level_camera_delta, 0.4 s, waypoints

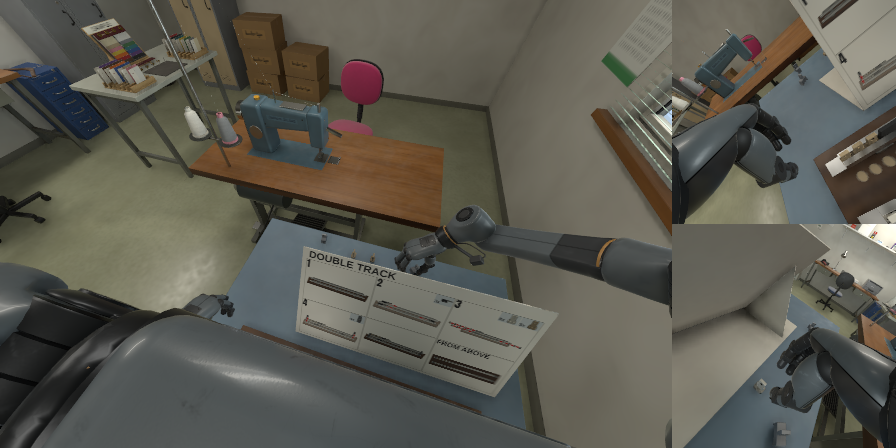R 232 638 285, -3 98 -20, -100 -2 8, 29, tips 17 24 123, 26 70 125, 6 70 125, -13 40 66. L -297 617 135, 0 100 -1, -30 -1 -96, 29, tips 17 -24 124, 26 -70 125, 6 -70 125, -13 -40 67. Base. Camera 745, 0 81 58, 100 0 0

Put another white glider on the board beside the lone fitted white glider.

R487535501501493499501t500500500i500499500m500500500r500500500 L501500499500500500501t500501500i500500500m500500500r500500499 B500500500
